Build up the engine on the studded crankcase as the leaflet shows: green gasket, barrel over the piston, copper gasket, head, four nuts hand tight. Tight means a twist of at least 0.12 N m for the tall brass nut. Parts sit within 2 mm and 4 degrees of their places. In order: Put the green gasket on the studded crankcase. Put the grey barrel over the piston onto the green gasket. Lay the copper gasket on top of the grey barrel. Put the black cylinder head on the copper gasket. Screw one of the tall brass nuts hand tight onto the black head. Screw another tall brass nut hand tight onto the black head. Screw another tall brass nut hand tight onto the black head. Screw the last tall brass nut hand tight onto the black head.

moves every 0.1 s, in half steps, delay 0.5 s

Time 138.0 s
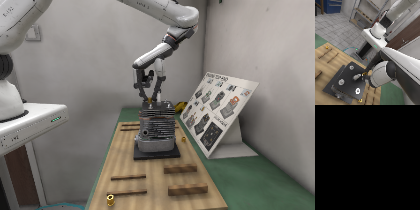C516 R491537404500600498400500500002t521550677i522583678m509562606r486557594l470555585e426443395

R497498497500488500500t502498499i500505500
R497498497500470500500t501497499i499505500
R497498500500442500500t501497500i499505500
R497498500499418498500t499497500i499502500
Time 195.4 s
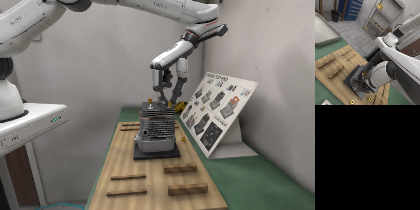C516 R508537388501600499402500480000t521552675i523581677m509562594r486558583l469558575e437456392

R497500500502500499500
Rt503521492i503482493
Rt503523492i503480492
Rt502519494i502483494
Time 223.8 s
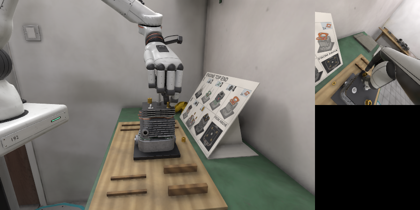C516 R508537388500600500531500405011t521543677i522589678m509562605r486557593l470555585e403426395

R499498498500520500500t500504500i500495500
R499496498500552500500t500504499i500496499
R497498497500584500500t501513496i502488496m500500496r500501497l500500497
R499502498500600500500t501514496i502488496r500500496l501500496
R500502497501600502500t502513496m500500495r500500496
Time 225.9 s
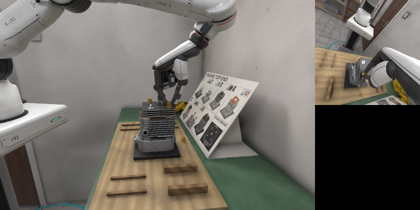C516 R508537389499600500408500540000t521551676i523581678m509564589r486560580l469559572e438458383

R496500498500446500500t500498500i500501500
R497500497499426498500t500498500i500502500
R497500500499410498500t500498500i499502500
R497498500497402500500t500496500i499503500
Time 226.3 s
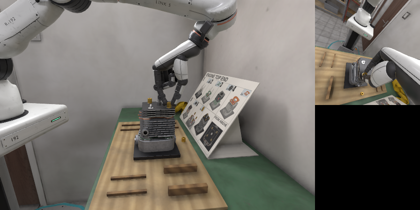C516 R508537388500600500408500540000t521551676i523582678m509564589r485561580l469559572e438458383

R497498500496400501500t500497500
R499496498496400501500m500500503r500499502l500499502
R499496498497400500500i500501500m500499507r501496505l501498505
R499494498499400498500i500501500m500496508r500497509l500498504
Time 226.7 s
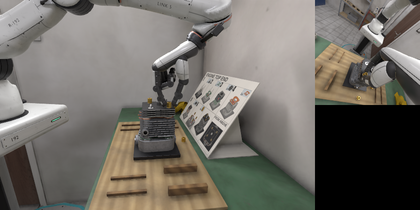C516 R508538388500600501400500504004t522549677i523584678m509564589r485561580l469559572e438458388

R497494500497400497500m500499509r500499506l501498507
R497494500497402497500r500500504
R497496500499402498500m499501506r500500503l501500504
R497496500499406498500m499499504r500500503l501500502
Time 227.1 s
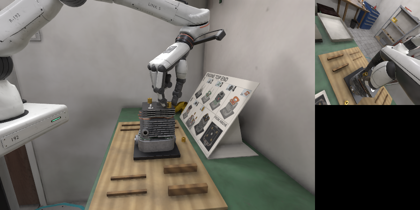C516 R508538388500600501429500429009t521545677i522587678m509564590r486560581l469559573e427445398

R496496501499440496500m500500503r500500503l500500503
R496496501500476497500m500500503r500500503
Rm500501502r500500503l500500502
hold
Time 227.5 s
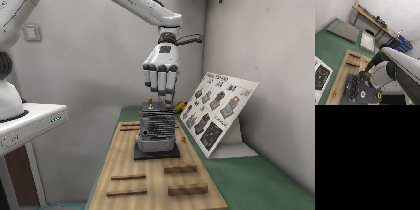C516 R508538388499600500487500401009t521545677i522588678m509562600r486558588l469556580e414434398

hold
hold
R497496500499502498500t500505500i500496500
Rl501499500
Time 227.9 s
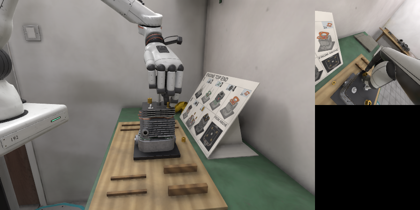C516 R508538388499600500534500406008t521545677i522588678m509561605r486557592l469556584e403426395

R499498498500502500500i500496500
R497500497500504500500t500504500i500496500
R497498497500510500500t500501500i500496500
R499498498500518500500t500499500i501495500
R499498498500540500500t501511496i502489496m500500498r500500498l500501499
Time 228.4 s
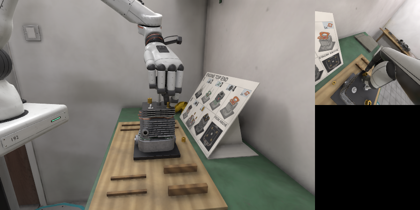C516 R508538388500600499533499406008t521546677i522587678m509562605r486557594l469556584e403426395

R499500498500560500500t503524491i504478491m500499495r500500496l501501496
R497500500501570502500t504535486i505470486r500500496
R499498498501572502500t504533487m500500495r500500496l501501496
R499498498500572500500m500500495r500500496l501501496
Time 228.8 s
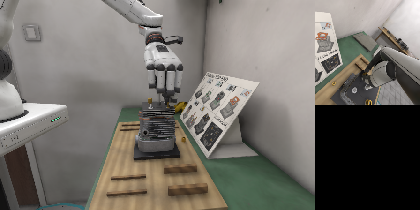C516 R508538388500600499529499404002t521550677i522583678m509562605r486557594l470555584e404427396

R499498496500572500500t506531487r500500496
R499498496503572500500t509531488i500470486m500500496r500501496l500501497
R497498497503570500500t511531488m500500496r500501496l500500497
R497498497501570502500
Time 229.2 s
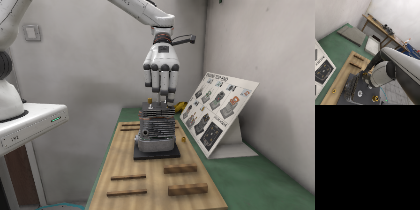C516 R508538388500600499483499402000t520552676i526580678m509561601r486557590l470556581e417435399

R496498498503572500500t512532487i503471486m500500496r499501496l500501497
R496498498503572500500
R497498500503570500500i504471487m500501497r499501497l500501498
R497498500503570500500t512532487m500502498r500502498l500501499
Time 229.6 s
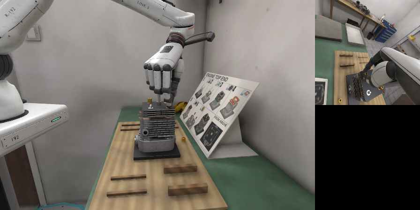C516 R508538388501600499434500425000t517553676i526580678m509562595r486558585l470558577e429446398

R497498500503566500500
R497498500503540500500
hold
hold
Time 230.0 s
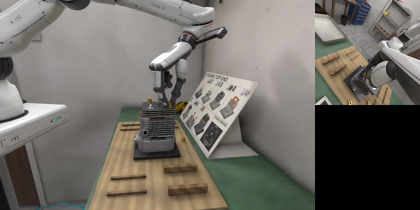C516 R508538388500600499407500464000t518552676i525580678m509562591r486559581l469558574e435454394

Rt510525491i504478491
Rt503509498i501492498
R498498501502496499500t500499500i500501500
R497498500502488499500t500499500
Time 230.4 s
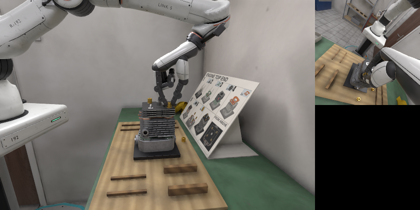C516 R508538388499600499400499508000t518552676i523580678m509564589r486560580l469559572e439459388

R497498500500460500500t501498500i500501500
R497498500500432500500t500498500i499502500
R497498500499418498500t501494500i499505500m500499502r500499502l500499502
R497498497499418498500t502494500i499507499m500501505r500496504l500500504
R499498498497448500500t503496500i499506500m500499506r500498508l501497507
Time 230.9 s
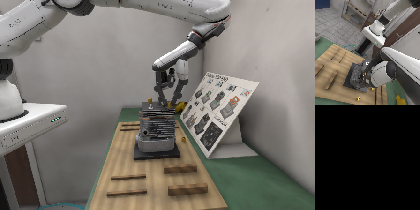C516 R508538388500600500400500507000t517551676i523581678m509564589r486560580l469559572e439459388

R499498498i499502500m500496507r500499506l501498504
Rm500498509r500500504l502496505
Ri500499500m500501506r500500503l501499505
Rt500502500i500498500m499502507r500500506l501499505
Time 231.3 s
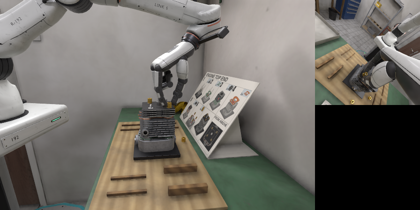C516 R508538388500600501406500465005t518548676i522584678m509563590r486560580l469559573e436454393

R496498498t501504500i501496500
Ri501495500
Rt500503500i500495500m500500501
R499498498500504500500t500503500i500495500
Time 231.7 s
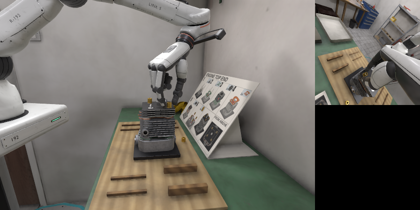C516 R508538388500600500416500445010t521544676i522590678m509560598r486557588l469556579e433451396

R499498498500510500500i500495500
R497498497500518500500t500503501i500499500
R496498498500540500500t500499500i500498499
R497498500503560500500t501511497i502487496m500500498r500500499l500501499
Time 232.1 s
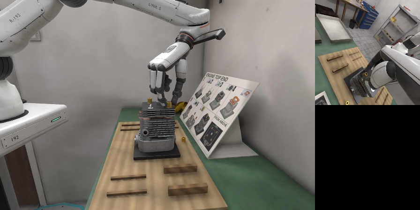C516 R508538388500600500417500445006t521547676i523586678m509562605r486557593l470555584e433450396

R499500498503568500500t502523491i504476491m500499495r500500496l500500497
R497500497502570499500t504532487i506468486l501500496
R499498498502572499500m500500495r500500496l501501496
R497498500503566500500i506469486m500500495r500500496l501501496
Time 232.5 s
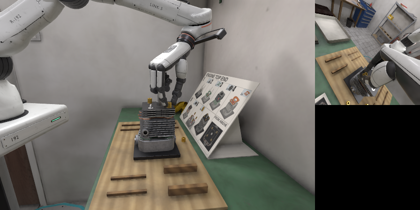C516 R508537388500600499411500455002t521549677i522583679m509562605r486557593l470555584e435453394

R498498501504540499500t509531488r500500496l501501496
Rt512531488m500500496r499501496
R500496503502502499500t514531488i505470487m500500496r499501496l500501497
hold
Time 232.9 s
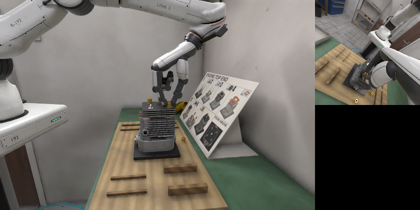C516 R508538388500600499400500505000t518552675i523580678m509561601r486557590l470555581e439459387

Ri505471487m500500496r500501496l500501497
Rt510524492i502478491r500501498
Rt503508498i500492497m500500501r500500501l501500500
Rt500499500i501500500l500499502
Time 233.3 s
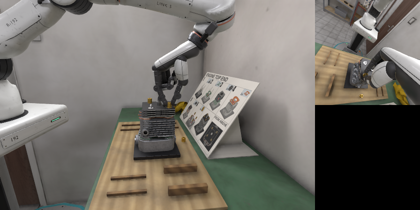C516 R507538388499600500404499529000t514552675i523579677m509562596r486557585l470557577e439458385

Ri501501500
Rt500498500i500501500l500500501
Rt500498500i500502500
Rt501495500i499506500m500500502r500500502l501500501
